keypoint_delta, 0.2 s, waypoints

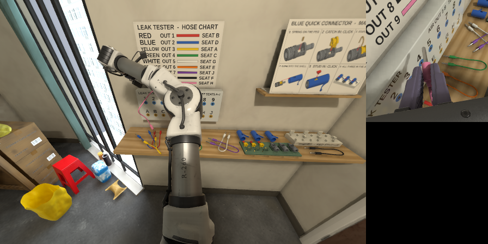R -127 182 608, 64 62 46, 59 0 -81, 12. Base. Camera 1365, 0 54 84, 100 0 0

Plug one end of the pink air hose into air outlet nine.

R500500500507500490493500510
